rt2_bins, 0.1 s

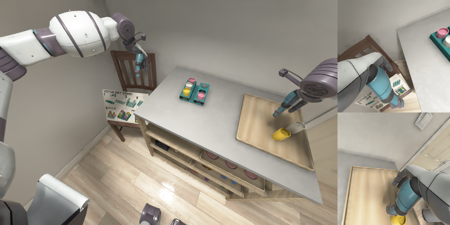R 725 -351 962, -1 0 -100, 72 -69 -1, 67, tips 21 14 153, 30 101 155, 6 102 154. L 735 422 967, -37 -12 -92, -92 -12 38, 68, tips 22 2 154, 22 -118 154, 9 -54 93. Base. Head 22 52. Camera 208 28 1377, 57 23 -79, 38 -93 0

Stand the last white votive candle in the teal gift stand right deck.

0 128 110 128 128 128 126 109 128 128 128 128 128 128 128 128 128 128 128 128 128 128 128 111 128 128 128 128 128 128 128 128 128 128 128 128 128 128
